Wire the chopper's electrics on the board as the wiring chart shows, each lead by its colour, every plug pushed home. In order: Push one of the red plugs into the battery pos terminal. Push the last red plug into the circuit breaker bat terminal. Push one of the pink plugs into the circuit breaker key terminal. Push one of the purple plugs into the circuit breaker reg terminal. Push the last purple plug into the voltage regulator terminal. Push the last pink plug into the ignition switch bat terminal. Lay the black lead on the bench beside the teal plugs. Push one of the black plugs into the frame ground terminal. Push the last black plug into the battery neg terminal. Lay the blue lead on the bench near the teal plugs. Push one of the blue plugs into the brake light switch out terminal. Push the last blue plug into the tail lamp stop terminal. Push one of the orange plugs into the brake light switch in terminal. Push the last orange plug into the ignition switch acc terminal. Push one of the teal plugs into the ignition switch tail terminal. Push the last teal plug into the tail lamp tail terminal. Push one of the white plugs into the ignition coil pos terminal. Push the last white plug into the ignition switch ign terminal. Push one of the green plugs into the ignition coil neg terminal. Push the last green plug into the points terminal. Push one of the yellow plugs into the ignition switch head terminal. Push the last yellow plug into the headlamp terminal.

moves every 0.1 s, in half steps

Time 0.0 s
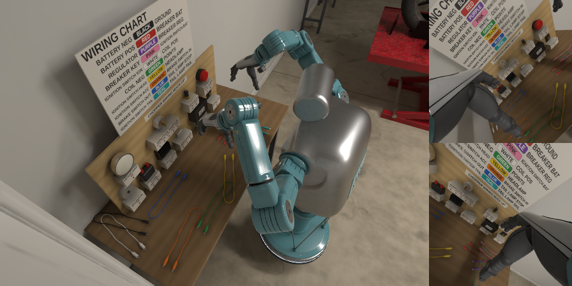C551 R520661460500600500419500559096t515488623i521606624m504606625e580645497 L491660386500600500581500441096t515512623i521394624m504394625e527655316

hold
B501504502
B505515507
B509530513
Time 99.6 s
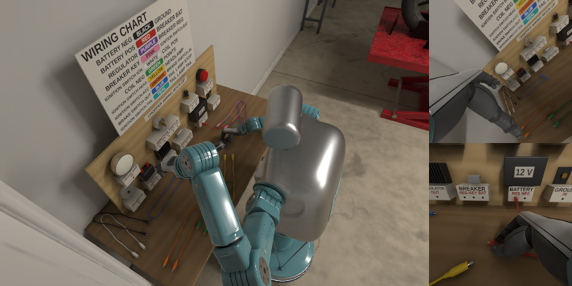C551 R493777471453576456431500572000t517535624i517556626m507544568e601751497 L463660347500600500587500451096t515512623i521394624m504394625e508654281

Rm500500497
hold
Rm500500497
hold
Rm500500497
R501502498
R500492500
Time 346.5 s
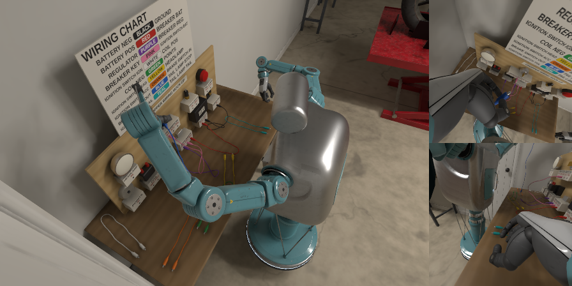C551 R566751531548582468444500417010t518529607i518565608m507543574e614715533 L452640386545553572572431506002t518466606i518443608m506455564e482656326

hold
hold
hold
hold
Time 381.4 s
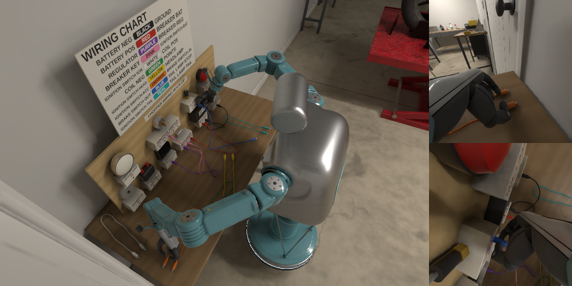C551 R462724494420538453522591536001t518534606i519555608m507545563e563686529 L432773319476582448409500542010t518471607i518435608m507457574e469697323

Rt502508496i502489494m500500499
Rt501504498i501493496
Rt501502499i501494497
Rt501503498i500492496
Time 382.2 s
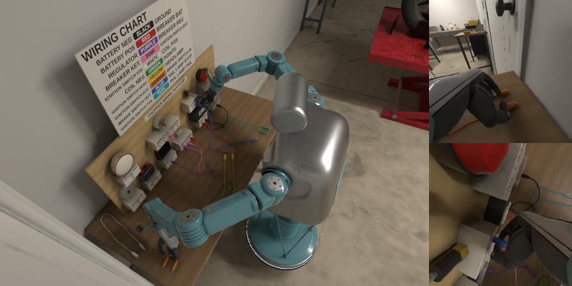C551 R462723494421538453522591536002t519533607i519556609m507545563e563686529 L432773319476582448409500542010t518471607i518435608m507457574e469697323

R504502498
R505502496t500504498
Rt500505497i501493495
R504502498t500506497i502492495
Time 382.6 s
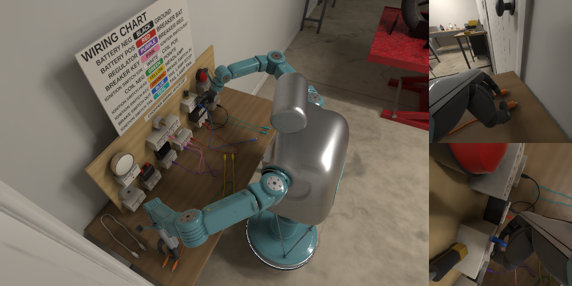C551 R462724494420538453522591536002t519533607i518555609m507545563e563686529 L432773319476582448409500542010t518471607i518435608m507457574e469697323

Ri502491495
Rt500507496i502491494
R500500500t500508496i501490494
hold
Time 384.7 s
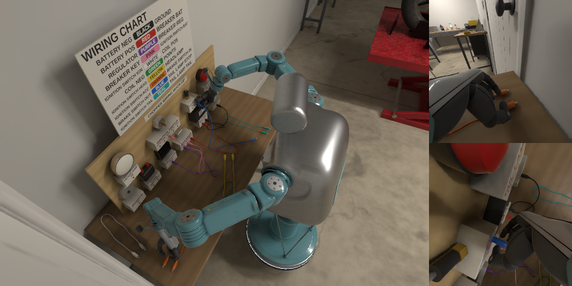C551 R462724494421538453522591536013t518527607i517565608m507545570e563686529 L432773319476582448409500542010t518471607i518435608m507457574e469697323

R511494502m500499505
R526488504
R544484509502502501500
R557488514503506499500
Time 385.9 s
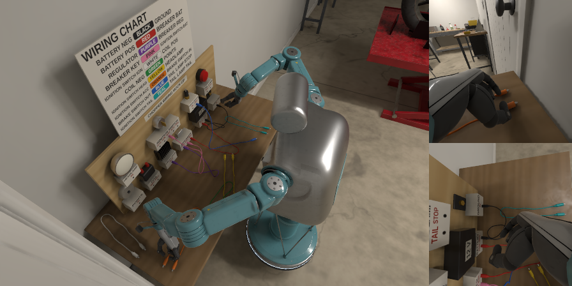C551 R496731504413550495544581540012t518528606i518566608m507544574e583685535 L432773319476582448409500542010t518471607i518435608m507457574e469697323

R532522498504528486500
R527520498501528484500
R524518496500530481500
R522520495500530481500
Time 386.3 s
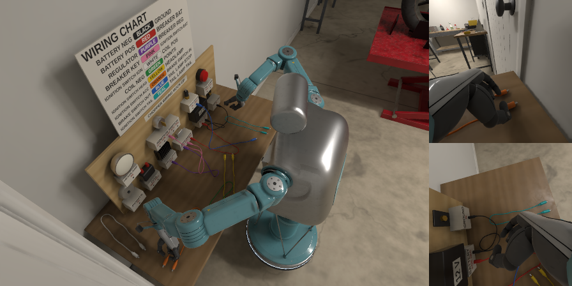C551 R502735504419558512558575531012t518528606i518566608m507544574e578683534 L432773319476582448409500542010t518471607i518435608m507457574e469698323

R522520495501530484500
R521518497501530484500
R518516497499530483500
R514514497499528483500
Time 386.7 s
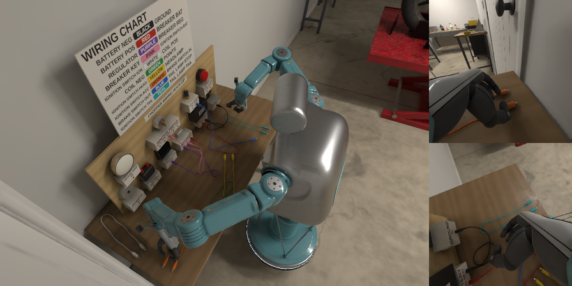C551 R507740504433568530574566515012t518528606i518566608m507544574e570682531 L432773319476582448409500542010t518471607i518435608m507457574e469698323

R511514497500528481500
R511516497500530481500e465496485
R511516497499530483500
R513514498501530484500
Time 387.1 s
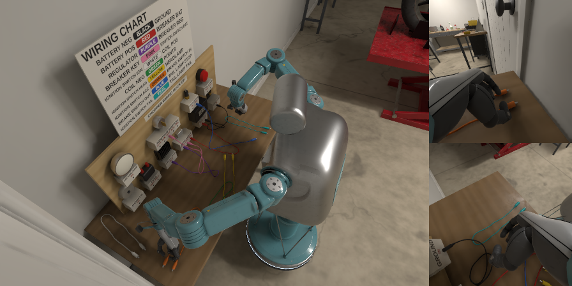C551 R510743504450576542583556498012t518528606i518566608m507544574e563682528 L432773319476582448409500543010t518471607i518435608m507457574e469698323

R514514497501528484500
R512516496499528483500
R511516497499530483500
R510516499499530483500e476500485
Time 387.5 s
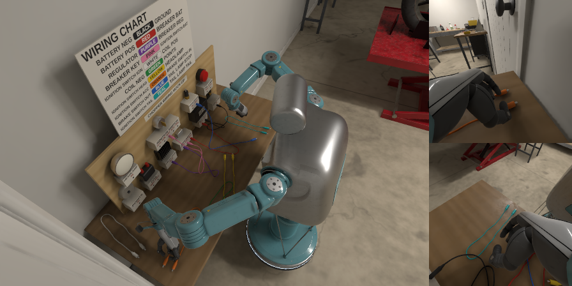C551 R513747504471581551587545479012t518528606i518566608m507544574e557684525 L432773319476582448409500542010t518471607i518435608m507457574e469698323

R511518497501528484500e478488482
R509516496501528484500
R510518495499530483500
R512520496499530483500
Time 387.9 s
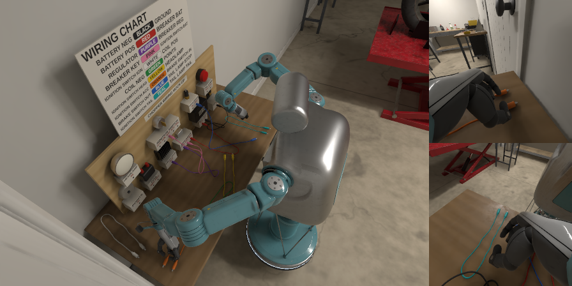C551 R517751503493583555585534460012t518528606i518566608m507544574e552684522 L432773319476582448409500542010t518471607i518435608m507457574e469697324

R513518494501528484500
R514520492501528484500
R514522490501530484500
R514524490499530483500
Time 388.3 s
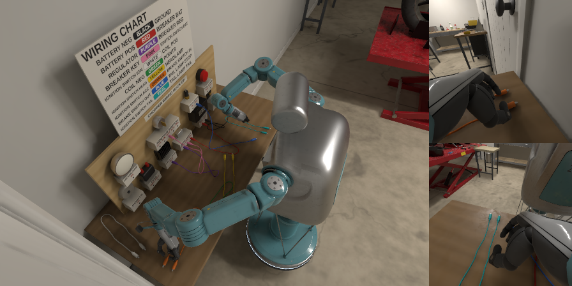C551 R520755501515583554578524442012t518528606i518566608m507544574e549689520 L432773319476582448409500542010t518471607i518435608m507457574e469697324

R514522490499528483500
R514522490501528484500
R516524486498530487500
R517526480494532491500
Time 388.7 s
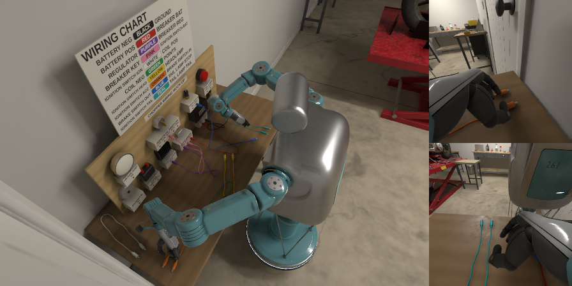C551 R524760498535581548566515426012t518528606i518566608m507544574e547694520 L432773319476582448409500542010t518471607i518435608m507457574e469697324

R520528472490532494500
R519530465490532494500
R519532458490532494500
R520534453492532495500e509522508
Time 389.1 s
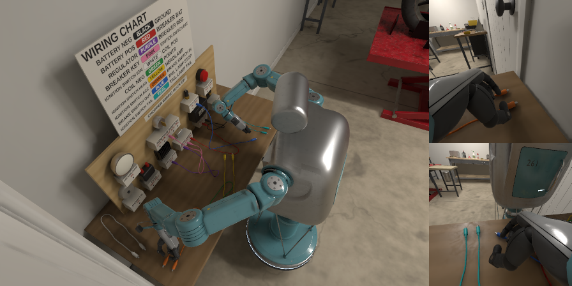C551 R529766489548582532547507412012t518528606i518566608m507544574e549700521 L432773319476582448409500542010t518471607i518435608m507457574e469697324

R521532452492530495500
R520530453492528495500
R514524462493522496500e515532510
R512518472495516497500
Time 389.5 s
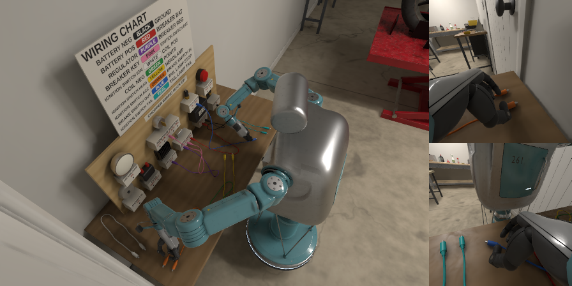C551 R533772480556581519531501405012t518528606i518566608m507544574e552705523 L432773319476582448409500542010t518471607i518435608m507457574e469697323

R507512485497510498500
hold
R501502498
hold
R500500500
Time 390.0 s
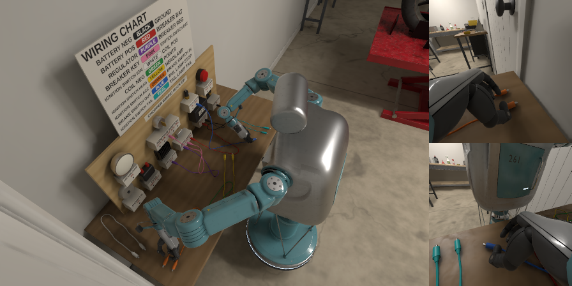C551 R534773478557581516528500404012t518528606i518566608m507544574e553707524 L432773319476582448409500542010t518471607i518435608m507457574e469697323

R502502501
R503504502499496502500
R511508502499492502500
R516512501499490502500
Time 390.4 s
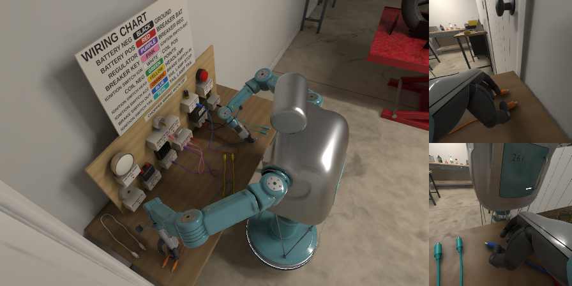C551 R535775479556581518531500405012t518528606i518566608m507544574e553707524 L432773319476582448409500542010t518471607i518435608m507457574e469697323

R518518502499488502500
R517522503499484502500
R512524500499488502500
R506524499502494501500
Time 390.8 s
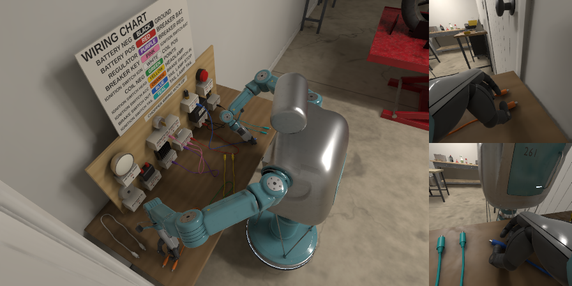C551 R538779479553582522539500408012t518528606i518566608m507544574e553709523 L432773319476582448409500542010t518471607i518435608m507457574e469697323

R503522499
R500516500
R499510502
hold
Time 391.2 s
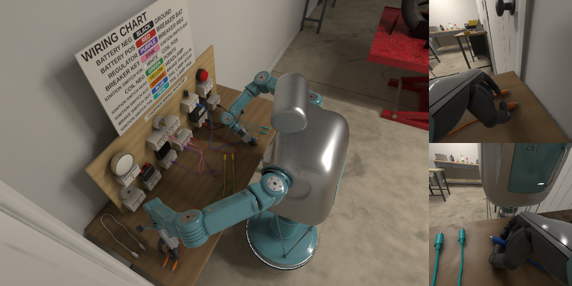C551 R538782479553582523540500408011t518528606i518565607m507544574e552711523 L432773319476582448409500542010t518471607i518435608m507457574e469697323

R499506502500500500500
Rt499500501
Rt499501501i499499501
Rt499504500i500496500
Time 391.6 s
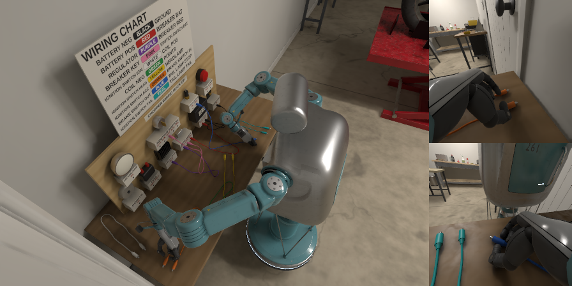C551 R538781479553582523540500408011t518528606i518565608m507544574e552711522 L432773319476582448409500542010t518471607i518435608m507457574e469697323

Rt499505500i500495500
hold
Ri500496500
Ri500496501
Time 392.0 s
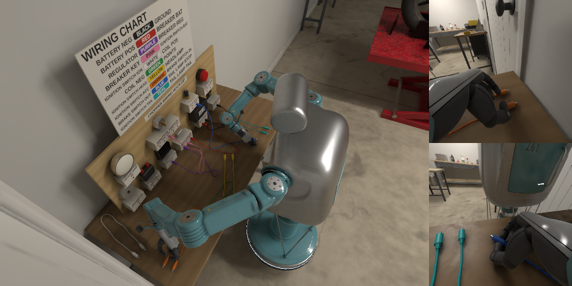C551 R538782479553582523540500408004t519533606i518560607m507544574e552711522 L432773319476582448409500542010t518471607i518435608m507457574e469698323

Rt499502500i500496501
Ri500498501
Rt499501499i500499499
Rt500503498i501497498m500500497
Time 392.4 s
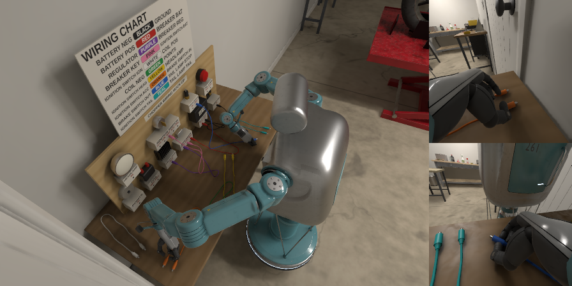C551 R538782479553582523540500408003t519533606i518559607m507544573e552711522 L432773319476582448409500542010t518471607i518435608m507457574e469697323

Rt500506497i501495497
Rt500505498m500500497
Rt500506498i501494498m500500497
Rm500500497
